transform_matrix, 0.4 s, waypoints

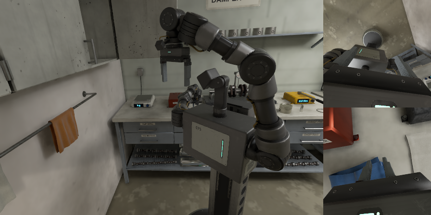R -578 -661 959, -39 -44 -81, -75 66 1, 32. L 314 -40 1469, 0 0 -100, 0 -100 0, 110. Camera 764 424 1611, -59 -73 -36, -76 64 -6
right matrix: -0.531 -0.753 -0.389 -0.578 -0.613 0.658 -0.437 -0.661 0.585 0.007 -0.811 0.959; gripper: 0.032
left matrix: 1.000 0.000 0.001 0.314 0.000 -1.000 -0.001 -0.040 0.001 0.001 -1.000 1.469; gripper: 0.110

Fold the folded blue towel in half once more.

right matrix: -0.506 -0.769 -0.390 -0.589 -0.616 0.639 -0.460 -0.673 0.604 0.007 -0.797 0.931
left matrix: 1.000 0.001 0.001 0.314 0.001 -1.000 -0.002 -0.040 0.001 0.002 -1.000 1.469
